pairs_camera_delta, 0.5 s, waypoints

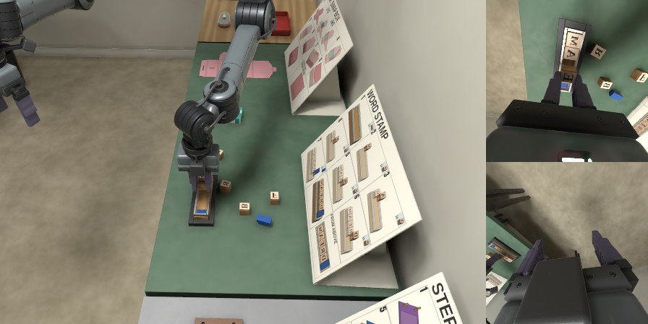R -520 -113 845, -1 70 71, -89 -33 30, 94. L -105 57 938, -1 70 72, 100 2 -1, 25. Base. Camera 1552, 1 -70 -71

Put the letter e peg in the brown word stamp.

R: position x=+0 y=+0 z=+0 | L: position x=+1 y=+8 z=+16 rotation rx=+0.0 ry=-0.1 rz=-0.1 grip=-25 | base forward=+0 left=+0 turn_left=+0.0
